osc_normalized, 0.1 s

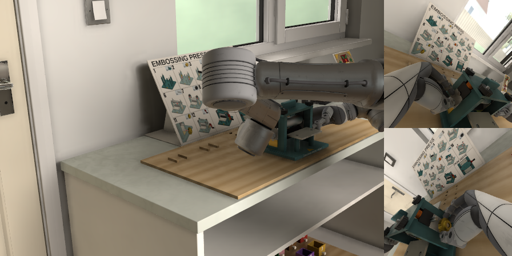R 552 -82 817, -1 97 -24, 98 -3 -18, 29, tips 15 29 134, 25 74 135, 7 75 135, -11 44 65. L 560 104 832, -3 -93 -37, -100 3 0, 5, tips 17 -40 134, 26 -61 136, 7 -61 135, -11 -43 71. Base. Camera -282 1229 1281, 69 -67 -29, -70 -71 -3

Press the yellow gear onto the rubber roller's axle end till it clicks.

[0.000, -0.005, 0.000, 0.000, 0.000, 0.000, 0.73, 0.000, -0.006, 0.003, 0.000, 0.006, 0.003, 0.000, 0.008, 0.001, 0.000, 0.000, 0.000, 0.000, 0.000, 0.000, 0.000, 0.000, 0.000, 0.84, 0.000, 0.000, 0.000, 0.000, 0.000, 0.000, 0.000, 0.000, 0.000, 0.000, 0.000, 0.000, 0.000, 0.000, 0.000]
